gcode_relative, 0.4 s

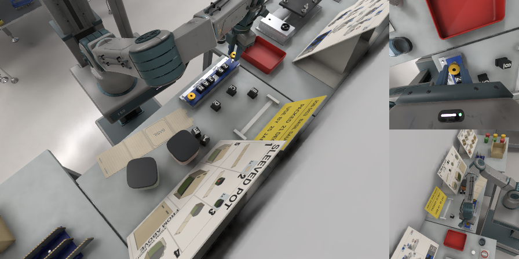R 330 385 70, 0 0 -100, 100 -9 0, 27. Camera 676 -112 670, -31 27 -91, 65 76 1

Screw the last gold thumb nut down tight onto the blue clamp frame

G91 G1 X-0.2 Y0.3 Z-5.5 A0.0 B0.0 C0.3 S1.3
